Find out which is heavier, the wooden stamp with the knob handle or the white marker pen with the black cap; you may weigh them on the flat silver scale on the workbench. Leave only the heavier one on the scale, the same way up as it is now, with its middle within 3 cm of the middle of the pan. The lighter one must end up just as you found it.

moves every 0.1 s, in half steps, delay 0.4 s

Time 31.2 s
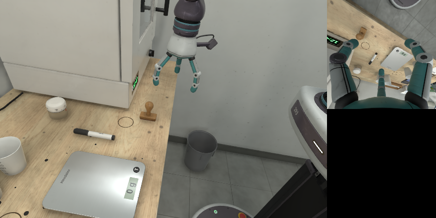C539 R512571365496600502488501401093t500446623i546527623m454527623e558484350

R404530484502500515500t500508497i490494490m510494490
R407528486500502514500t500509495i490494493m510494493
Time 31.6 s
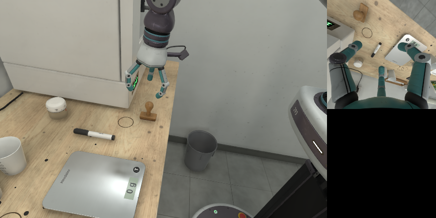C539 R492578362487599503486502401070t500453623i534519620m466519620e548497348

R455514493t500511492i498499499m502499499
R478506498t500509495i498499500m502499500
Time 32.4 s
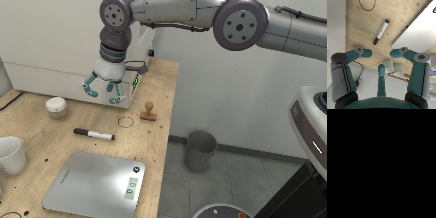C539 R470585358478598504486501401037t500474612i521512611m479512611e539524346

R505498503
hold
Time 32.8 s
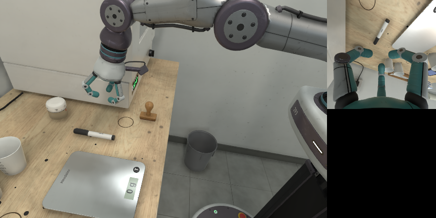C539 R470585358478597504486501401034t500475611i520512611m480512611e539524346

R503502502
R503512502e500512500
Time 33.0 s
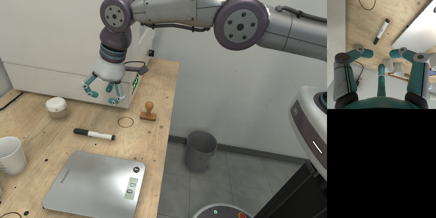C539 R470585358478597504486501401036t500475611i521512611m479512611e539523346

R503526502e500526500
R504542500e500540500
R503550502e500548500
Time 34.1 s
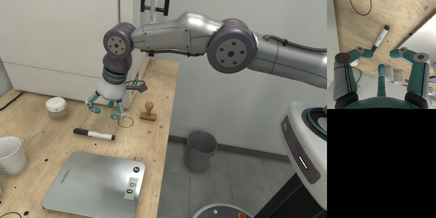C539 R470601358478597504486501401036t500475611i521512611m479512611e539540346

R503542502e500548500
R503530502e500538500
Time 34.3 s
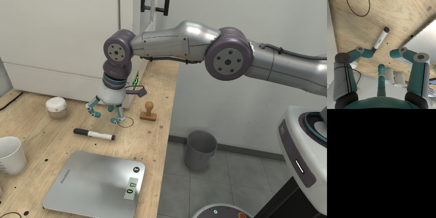C539 R470605358478597504486501401036t500475611i521512611m479512611e539543346

hold
hold
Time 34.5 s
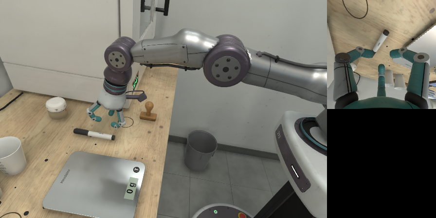C539 R470610358478597504486501401036t500475611i521512611m479512611e539548346

hold
hold
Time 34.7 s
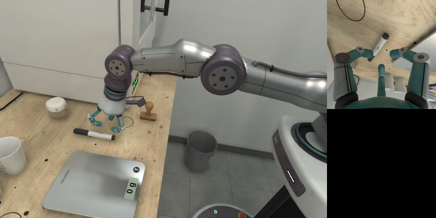C539 R470614358478597504486501401036t500475611i521512611m479512611e539552346

hold
R494518501501498503500
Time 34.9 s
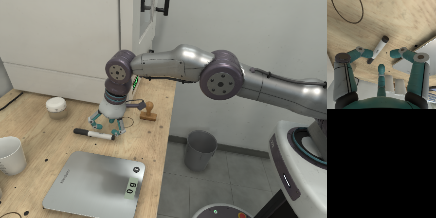C539 R470615358478597504486501401036t500475611i521512611m479512611e539553346

R487538499501496506500
R487554499502496508500
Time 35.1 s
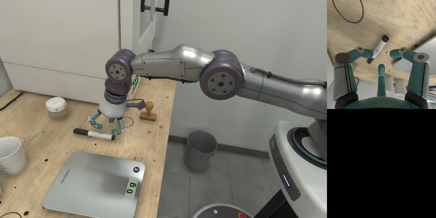C539 R470615358478597504486501401036t500475611i521512611m479512611e539553346

R489554498502496508500
R497544501
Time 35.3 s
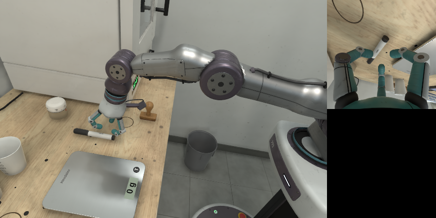C539 R470615358477597504486501401036t500475611i521512611m479512611e539554346

R500530500501498503500
R503514502
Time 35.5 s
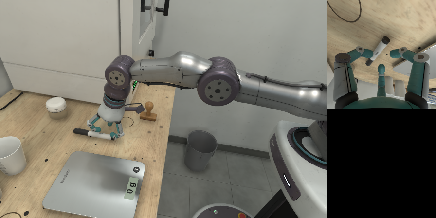C539 R468621358475597505488502401036t500475611i521512611m479512611e538559346

R503506502
Ri501501502
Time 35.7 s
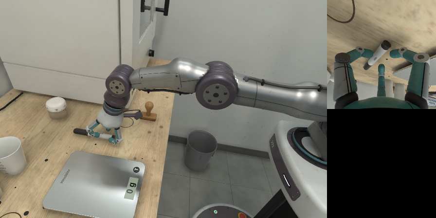C539 R467626358473596505489502401036t500475611i521512611m479512611e538561346

hold
Ri502501503
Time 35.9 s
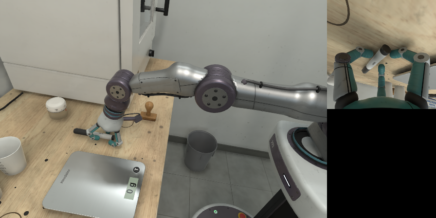C539 R467627357473596505489502401035t500475611i520512609m479512611e538562346

Rt500511500i493496502m509495500
R500504504t500502499i499500501m502499499
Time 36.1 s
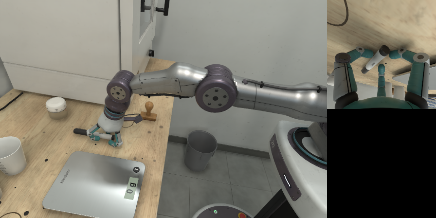C539 R467627357473596505489502401035t500475611i520511609m479512611e538562346

Rt500504498i496498499m505497497
Rt500504497i495497497m506496496
R501504503
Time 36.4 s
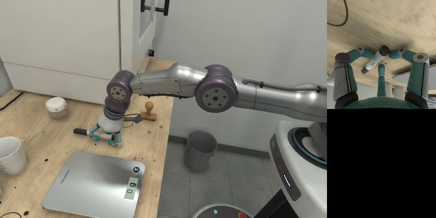C539 R467627357473596505489502401032t500477611i519511609m480512611e538562346

hold
Rt500504499i496498499m504498499
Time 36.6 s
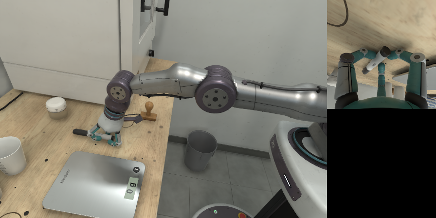C539 R467627357473596505489502401026t500480610i517510609m483510610e538563346

Rt500505499
hold
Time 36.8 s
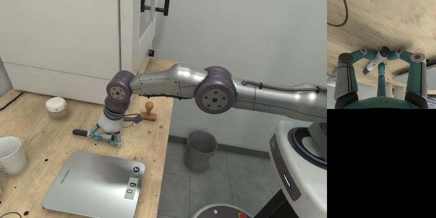C539 R467628357473596505489502401021t500482609i515508608m486508608e538563346

Rt500505498
hold
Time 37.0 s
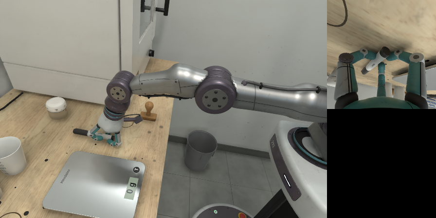C539 R467628357473596505489502401020t500482610i514508608m486508609e538563346

hold
R500500504
R500494504
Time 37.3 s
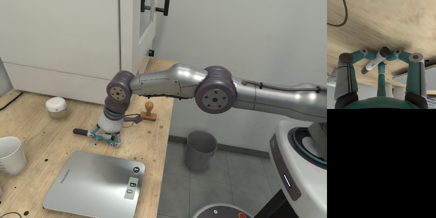C539 R467628357473596505489502401020t500482610i514508608m486508609e538562346

R501484503
R503472502i498498500m502498499
R503466502t500504498i500499500m501499499
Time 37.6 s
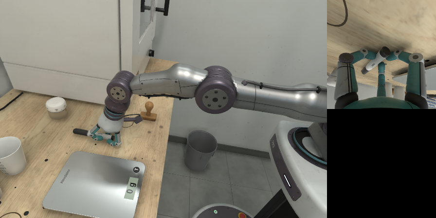C539 R467628357473596505489502401020t500482610i514508608m486508609e538563346

R503468502i500499500m501499499
R503478502i499499500m501498499
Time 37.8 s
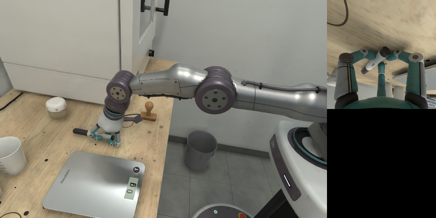C539 R467627358473596505489502401020t500482610i514508608m486508609e538562346

Ri499498500m501498499
hold
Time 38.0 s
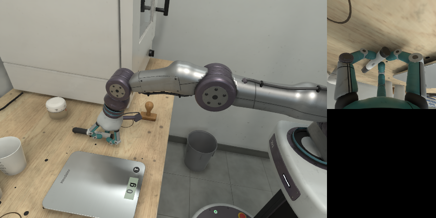C539 R467624358473596505489502401020t500482610i514508609m486508609e538558346

hold
R506484487500498500500i499498499m501498499
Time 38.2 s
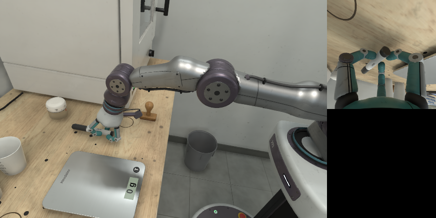C539 R467621358472596505489502401020t500482610i514508609m486508609e539557346

R512472467500494500500i499498499m501498499
R521472437500488500500i499498499m501498499
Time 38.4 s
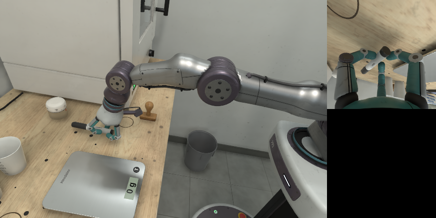C539 R467621358473596505489502401020t500482610i514508610m486508609e539557346

R528482411500482500500i499498499m501498499
R532490394500478500500i499498499m500498499
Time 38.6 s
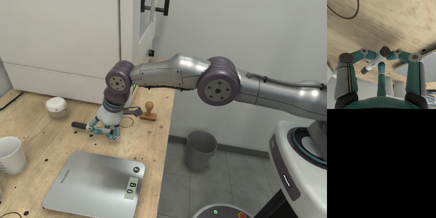C539 R467621358473596505489502401020t500482610i514508610m486508609e539555345

R530496389500478500500i498497499m501498499
R529504391500478500500t500505497i498497498m502497498
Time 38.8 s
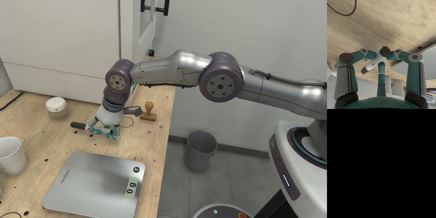C539 R468618354472596504492502400020t500482610i514508610m486508609e540547342

R528512400500478500500i497496498m503497498
R522522424500484500500i497496498m503497498
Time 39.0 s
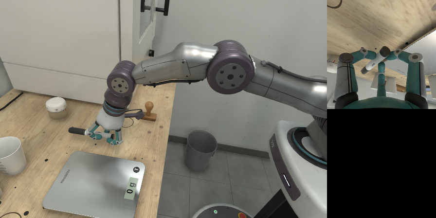C539 R471616344472596502499502400020t500482610i514508610m486508609e541540337

R515530450498490499500i499497499m501497499
R508530477t500504498i500498500m500498500
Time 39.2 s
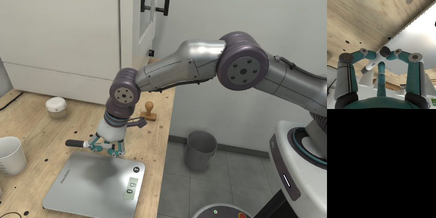C539 R473616333472596500506502400020t500482610i514508610m486508609e542537332

R505524492i500498500m500498500
Ri500498500m500498500
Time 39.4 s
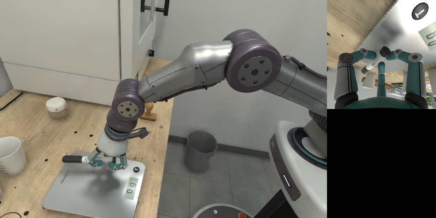C539 R476618323472596498514502401020t500482610i513508609m486508609e543536328

Ri500498499m500498499
R502504501t500505498i499497499m501497499
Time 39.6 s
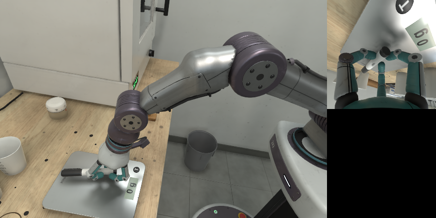C539 R477621319472596497516502401019t500482610i513508609m487508609e542538326

Rt500505497i498497498m502497498
Rt500506497i498496498m502496498
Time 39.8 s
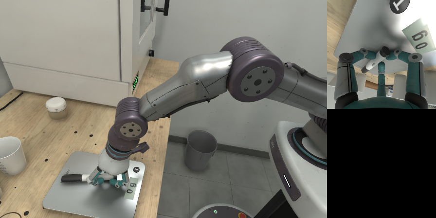C539 R477623318472596497516502401020t500482610i514508609m486508610e542538326

Rt500503499i499498499m501498499
Rt500500501i500500501m500500501
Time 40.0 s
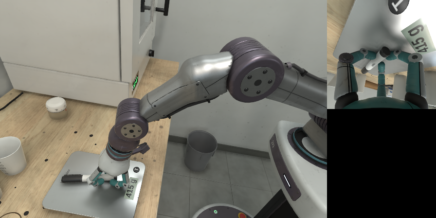C539 R477623318472596497516502401020t500482610i514508609m486508609e542538326

Rt500498500i502501500m498501500
R502504504500500500500t500496500i504503500m496502500
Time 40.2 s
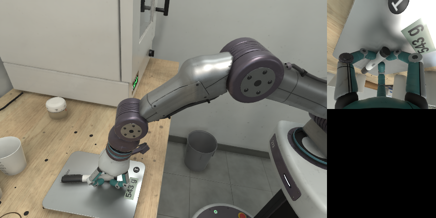C539 R477623318472596497516502401019t500482610i513508609m486508609e542539326

Rt500494500i507504501m494504500
R502502504t500494501i509505503m494503501
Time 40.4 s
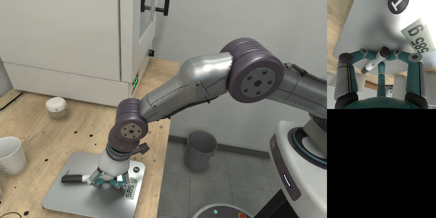C539 R477623318472596497516502401019t500482610i513508609m486508609e542539326

Rt500497501i510506504
Ri510506504m497502501
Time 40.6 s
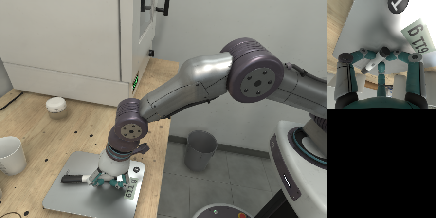C539 R477623318472596497516502401021t500480610i513508608m486508610e542539326

Rt500501500i510506504
hold
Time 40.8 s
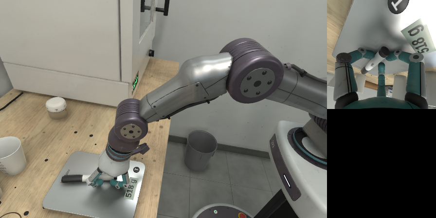C539 R477623318472596497516502401027t500476610i515508608m483510609e542539326

Ri509505505
R502502504i509505505m500500501
